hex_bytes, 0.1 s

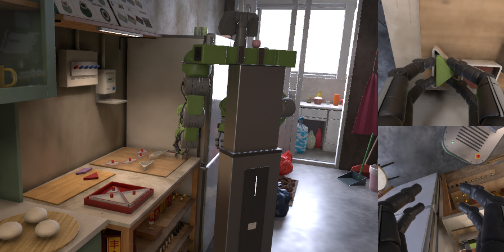R 236 507 1932, 0 100 0, -59 0 -81, 60, tips 18 -38 147, 18 37 147, -18 37 147, -18 -38 147. L -16 567 1982, 0 100 0, -95 0 30, 16, tips 19 16 146, 18 -16 147, -18 -16 146, -18 17 146. Base. Camera 616, 1 20 98, 100 -5 0

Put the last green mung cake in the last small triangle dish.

80080080080080080085E800800800800800800800800800800800800800800800800800800D97800800800800800800800800800800800800800800800
